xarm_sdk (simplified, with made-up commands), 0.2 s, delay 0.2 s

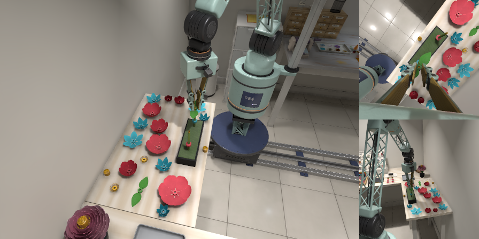R 578 -305 188, 0 0 -100, 51 -86 0, 17. Base. Camera 1278 -208 788, -69 -17 -70, -23 97 0
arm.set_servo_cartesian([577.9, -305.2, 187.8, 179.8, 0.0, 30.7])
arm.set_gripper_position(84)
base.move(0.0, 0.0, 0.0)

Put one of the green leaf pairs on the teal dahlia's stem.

arm.set_servo_cartesian([577.6, -305.1, 181.0, 179.7, 0.0, 30.7])
arm.set_gripper_position(58)
